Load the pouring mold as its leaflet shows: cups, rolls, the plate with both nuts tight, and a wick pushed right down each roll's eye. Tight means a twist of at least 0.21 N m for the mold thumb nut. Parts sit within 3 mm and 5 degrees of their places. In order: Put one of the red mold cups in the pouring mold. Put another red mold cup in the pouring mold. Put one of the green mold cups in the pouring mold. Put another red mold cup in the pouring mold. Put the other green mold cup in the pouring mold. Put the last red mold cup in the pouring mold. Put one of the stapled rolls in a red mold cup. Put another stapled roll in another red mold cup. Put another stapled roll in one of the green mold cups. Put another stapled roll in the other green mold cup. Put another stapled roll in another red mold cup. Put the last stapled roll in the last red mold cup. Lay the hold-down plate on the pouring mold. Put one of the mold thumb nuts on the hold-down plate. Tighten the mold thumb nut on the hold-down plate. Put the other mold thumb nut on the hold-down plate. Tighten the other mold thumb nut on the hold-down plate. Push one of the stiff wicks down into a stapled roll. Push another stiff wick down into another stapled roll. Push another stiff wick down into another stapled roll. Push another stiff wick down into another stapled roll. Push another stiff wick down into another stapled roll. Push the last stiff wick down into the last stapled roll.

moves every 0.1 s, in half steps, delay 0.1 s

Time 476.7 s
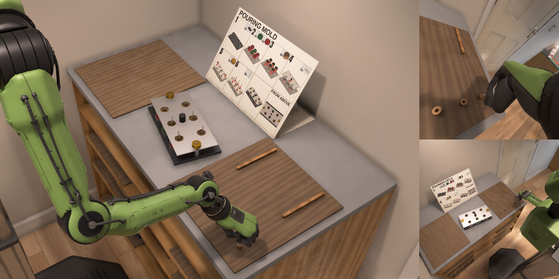C543 R520762434500600500598500483000t517540607i519552608m506543574r490541566e434695401

Rm500501499r500500498
Rt500501499i500497499m500501498
Rm500500498r500500498
R500488500500502500500m500500498r500500498
R500470500500508500500i500499499
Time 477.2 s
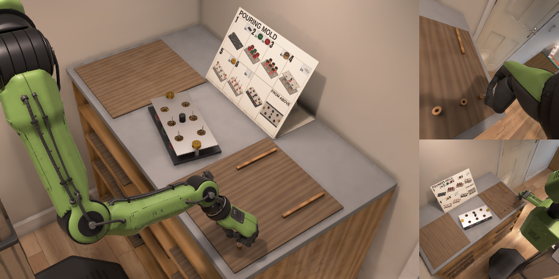C543 R520762434500600500598500482000t517540607i519550608m506543571r490541564e434695401

R500452500500514500500t500502499
R500442500500518500500
R497432510500516500500
R495422527500512500500
R490432551500494500500
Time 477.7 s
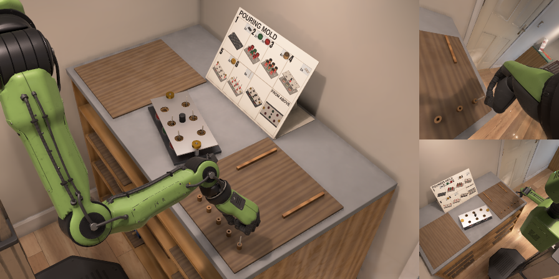C543 R520747435500600500595500470000t517540607i519551608m506544571r490541562e435693398

R481464579500470500500
R475490597500454502500
R474498608500450500500
R474500612500452500500
R474502614500454500500
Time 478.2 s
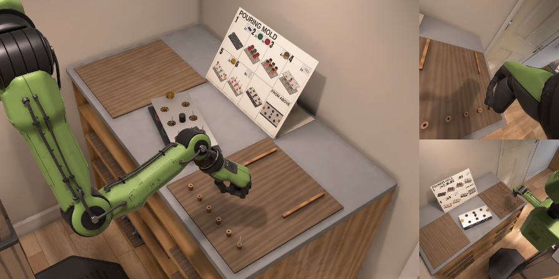C543 R514740458500600500600500501000t517540607i519551608m506544571r490541562e433698408

R472502614500456500500
R472500614500458500500
R470500612500460500500
R470502612500462500500
R472500612502462500500
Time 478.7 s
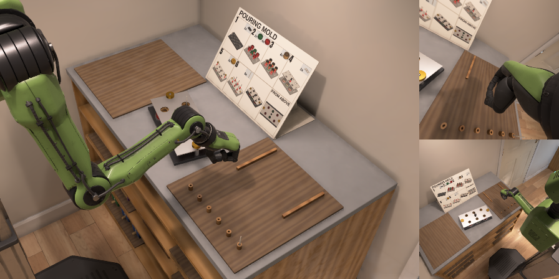C543 R507740487500600500592500540000t517540607i519551608m506544571r490541562e428704430

R472500614500464500500
R473500602500466500500
R477500583500474500500
R484500556502482500500
R493498527
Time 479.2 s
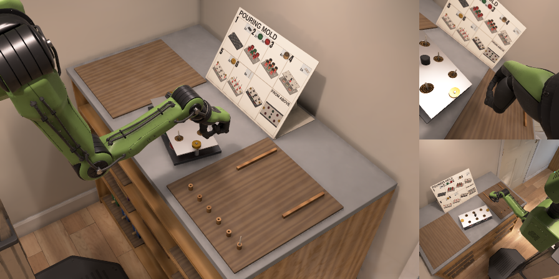C543 R501740512500600500576500565000t517540607i519551608m506544571r490541562e426703451

hold
hold
hold
R507500471500510500500
R515500438500520500500
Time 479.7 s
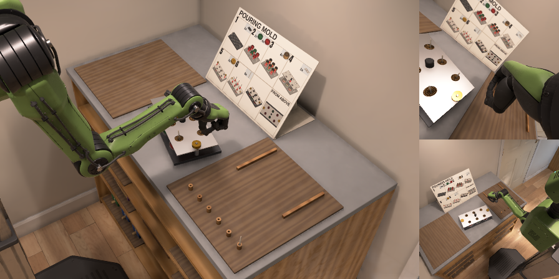C543 R501740514500600500576499565000t517540607i519551608m506544571r490541562e426702454

R521502413500528500500
R523500401500532500500
R525500395500536500500
R525500395500536500500
R527500396498536500500
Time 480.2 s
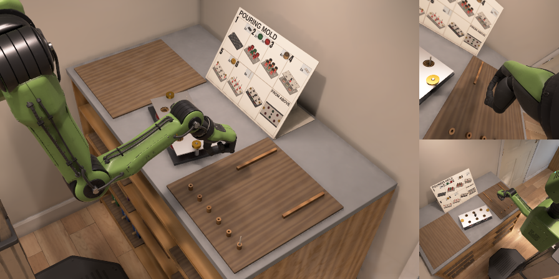C543 R506740490500600501591499542000t517540607i519551608m506544571r490541562e427704437

R527500394498538500500
R527498394500540500500
R526500392500540500500
R527500394498542500500
R527498394498546500500
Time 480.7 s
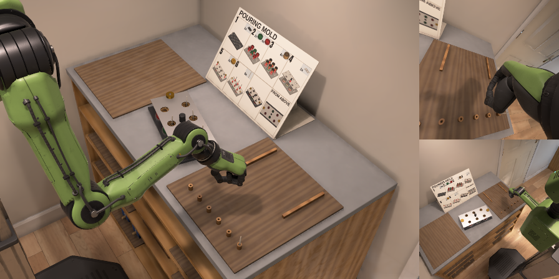C543 R513740462500600500600500507000t517540607i519551608m506544571r490541562e431701415

R525498399500548500500
R524498405500548500500
R519498417498544500500
R517498436498536500500
R510498463498520500500
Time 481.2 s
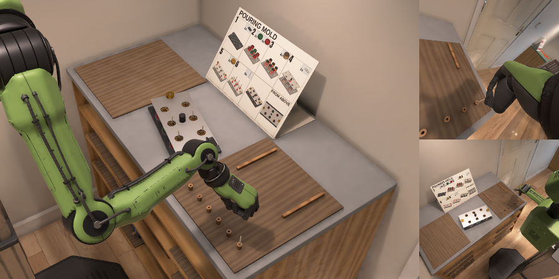C543 R519740438500600500594500466000t517540607i519551608m506544571r490541562e437693400

hold
hold
R500498500500500500500
hold
hold
R499532492500492500500t500501499i500499499
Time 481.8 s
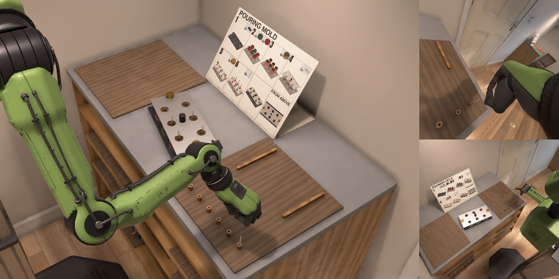C543 R520740435500600500592500460000t517540607i519551608m506544571r490541562e438692398

R500564484500486500500t500496500i499505500m500500501r500500502
R498576480500484500500t501491501i499511500m500500502r500500503
R500564482502486500500t501490500i499512500m500500503r500500503
R499538490i499509500
R500512496500496500500m500500502
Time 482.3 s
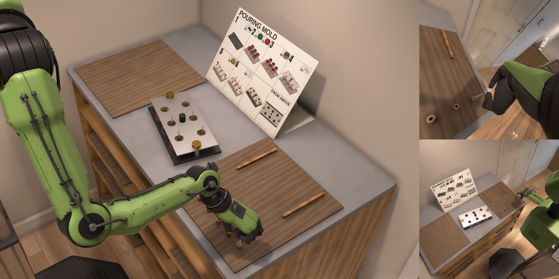C543 R520755431500600500596500471006t518531607i518562608m506544573r490541565e435693397

hold
hold
hold
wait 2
R501512508500494500500
R502526514502488500500
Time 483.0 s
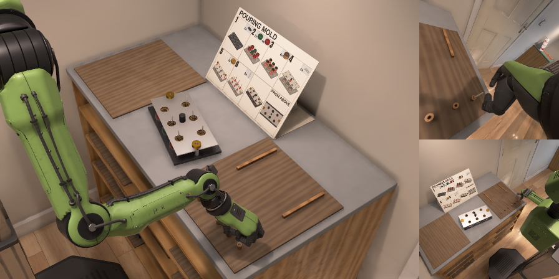C543 R520755431500600500596500472010t518529606i518565608m506544574r490541566e435693397

R501530512502488500500
R503528506500490500500
R500518502
hold
hold
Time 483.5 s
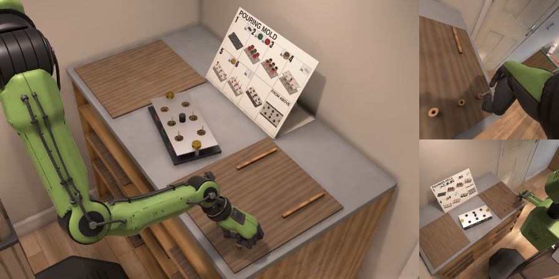C543 R520762433500600500598500480010t518529606i518565608m506544574r490541566e434695401

hold
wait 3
Rt500505500i501495500
hold
Ri500495500
Ri500495500
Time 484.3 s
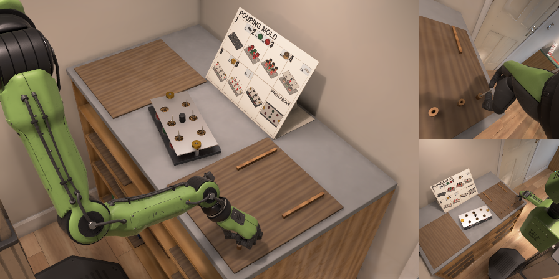C543 R520762433500600500598500480004t518533606i519561608m506544574r490541566e434695400

Ri500495500
Rt500501500i501495500
Rt500503500i501495500
Ri501495500
Rt500504500
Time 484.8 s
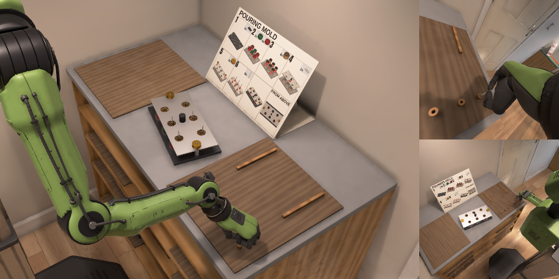C543 R520762433500600500598500480000t518536607i519554608m506544574r490541566e434695400

Rt500499500i500499500
Rt500500499i500499499m500500499r500500499
Rm500500497r500500498
Rt500503499i500498499
Rm500500497r500500498
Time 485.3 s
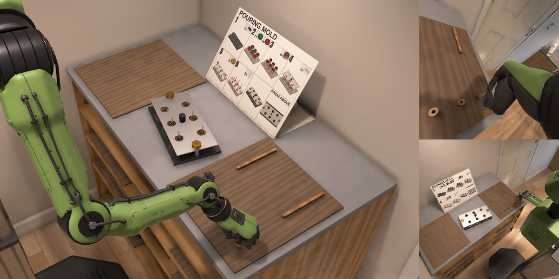C543 R520762433500600500598500480000t518536606i519552608m507544572r490541564e434695400

hold
hold
R500482500500504500500t500501499
R500464500500510500500
R500450500500514500500
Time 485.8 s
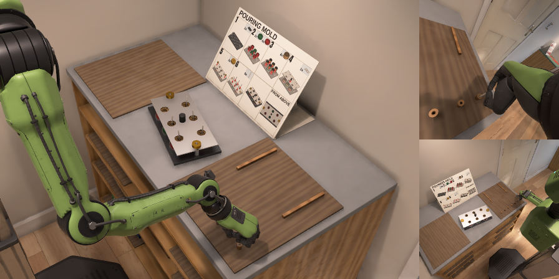C543 R520759433500600500598500478000t518537606i519552608m507544570r490541563e434695400

R498444502500516500500
R499430508500518500500
R496424521500516500500
R489442549500494500500
R482468574500470500500
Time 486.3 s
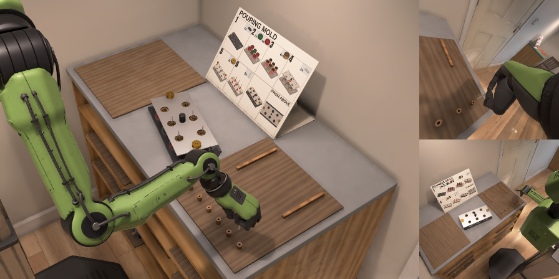C543 R520742436501600501594500466000t517537606i519552608m507544570r490541563e437692397

R478488591498456500500
R477496597500454500500
R475502601500454500500
R475502603500456500500
R475500605500458500500
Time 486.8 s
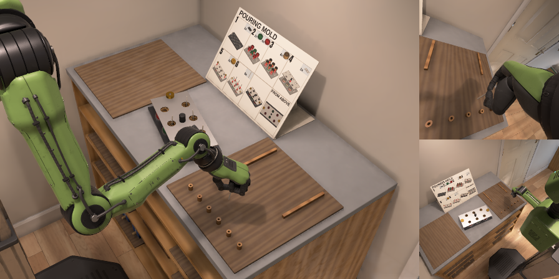C543 R514740460500600500600500505000t517537606i519552608m507544570r490541563e433699409

R473502604500460500500
R473502604500462500500
R473500604500464500500
R475500603502464500500
R475500603502466500500
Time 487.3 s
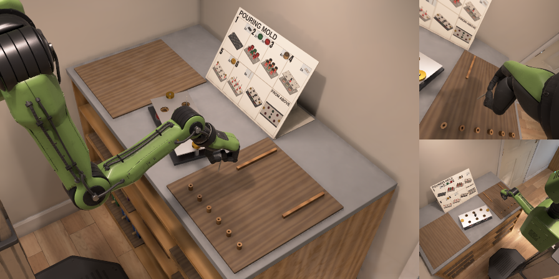C543 R507740487500600500592500539000t517537606i519552608m507544570r490541563e428704430

R473500604500466500500
R475500599500466500500
R479500585500474500500
R483498564502480500500
R490498535
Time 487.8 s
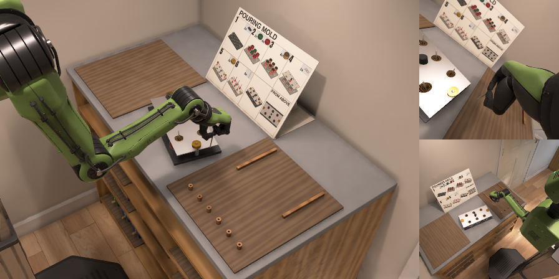C543 R502740511500600500577500564000t517537606i519552608m507544570r490541563e426703450

R495500511
hold
R498500500
hold
B500500508
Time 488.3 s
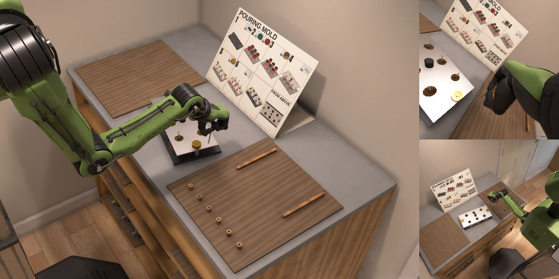C543 R501740514501600501575499566000t517537606i519552608m507544570r490541563e426702454

B500500521
R498500502 B500500537
R498500502498498500500 B500500551
B500500562
R500500502 B500500569
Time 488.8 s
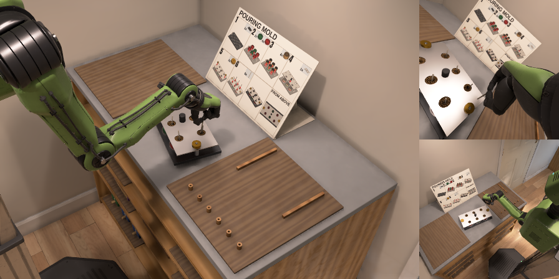C543 R493740529500600500566500575000t517537606i519552608m507544570r490541563e426702459

R500500502 B500500573
B500500573
B500500570
B500500564
B500500555
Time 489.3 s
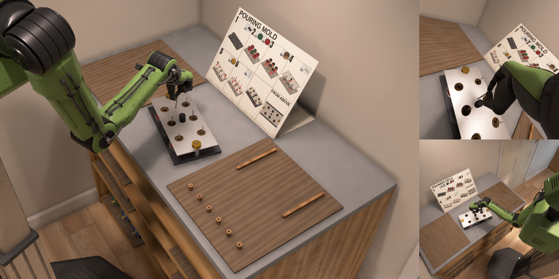C543 R470740559500600500544500590000t517537606i519552608m507544570r490541563e424702474

B500500542
B500500527
R502500498 B500500512
hold
hold
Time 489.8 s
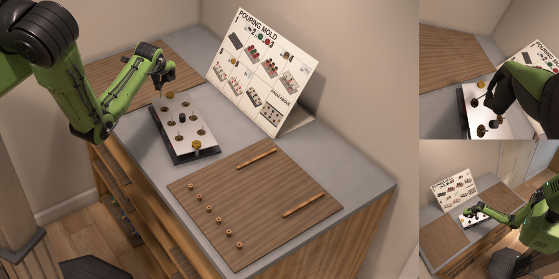C543 R459740570500600500534500594000t517537606i519552608m507544570r490541563e422702481

hold
hold
R502524500507494489500
R506544497512488481500
R506546495510488483500
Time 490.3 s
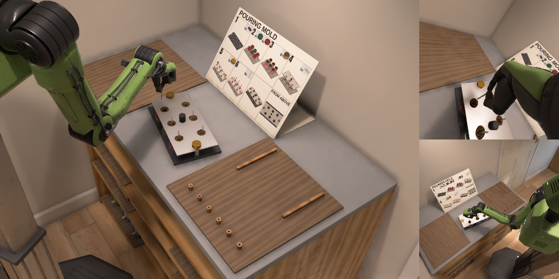C543 R460743569505600503531495595000t517537606i519552608m507544570r490541563e421703479

R504534498509494487500
R502530500
R500526500
R498514500
R498504500
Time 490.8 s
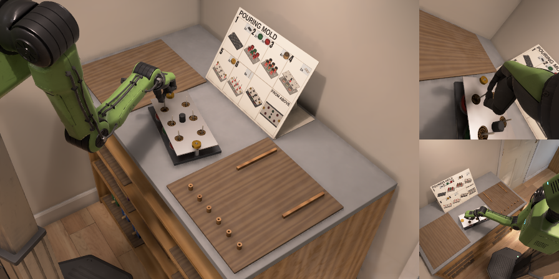C543 R461752569512599508527489596000t517537606i519552608m507544570r490541563e420704475

hold
hold
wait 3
R498502502
R498506502
R498512502
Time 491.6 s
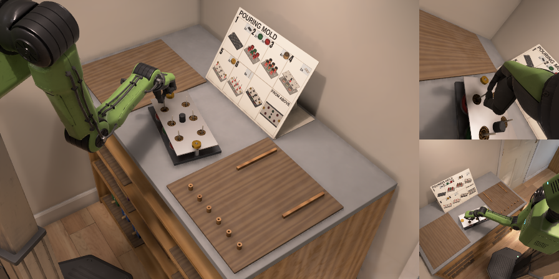C543 R460752570512599509527488596000t517537606i519552608m507544570r490541563e420704475

R500516500
R502520500
R502524498
R500526498
R498524500
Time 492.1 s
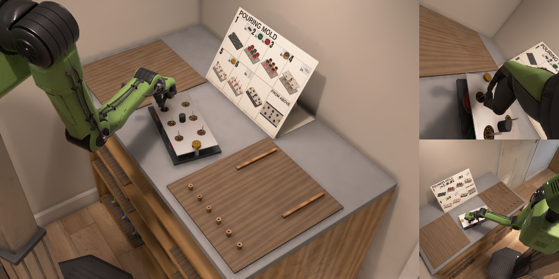C543 R461757569513599508527489596000t517537606i519552608m507544570r490541563e420704476

R500516502
R500506500
hold
hold
hold
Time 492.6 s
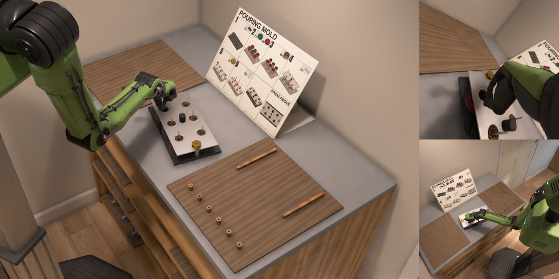C543 R461760569513599508527489596000t517537606i519552608m507544570r490541563e420704476

Rt500501500i500499500
Rt500498500i500502500
Rt500497500i500503500
Rt500495500i499506500
Rt500495500i499509500m500500502r500500502
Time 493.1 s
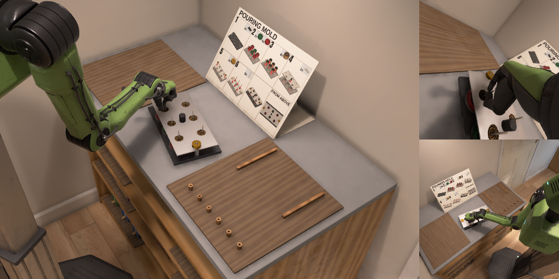C543 R460760569513599508527489596000t517535606i519554608m507544570r490541563e420704476

Rt500498500i499507500
Rm500500502r500500503
R500490500m500500502
R500470500
R500450500496502504500
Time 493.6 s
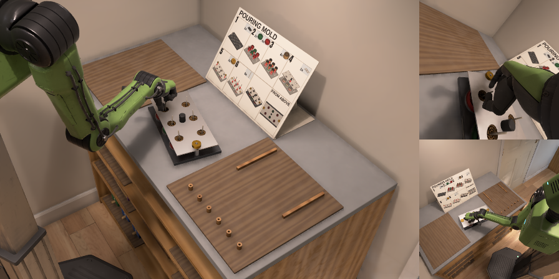C543 R461758569513599508527488596005t517532606i518561608m507544573r490541566e420704476

R500436502493506511500
R500426496490510515500t500492501i499509500
R496422482490512517500t499484502i498517500
R488426461491512513500t497482509i497523512
R479438438t498482515i498519516
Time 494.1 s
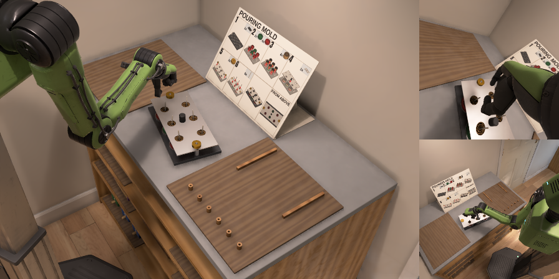C543 R460740567502600501535498594022t517521608i517574609m507544574r490541566e421703478

R474452432498502502500t499487513
R477464440t500492508
R486478461i500500501
hold
R500500498t500499500
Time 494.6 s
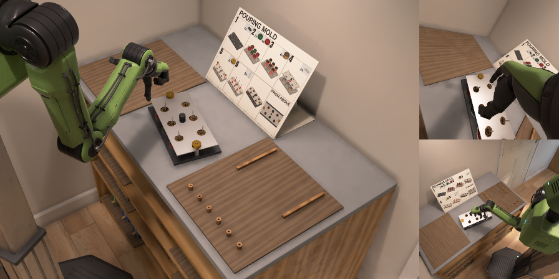C543 R454730553500600500537499593046t515505623i515589624m507544574r490541566e417705468

hold
R500500500
R505512508500502500500t500503495i500492488
R512532521t501510488i501488484
R522552532500504500500t500511484i501490485
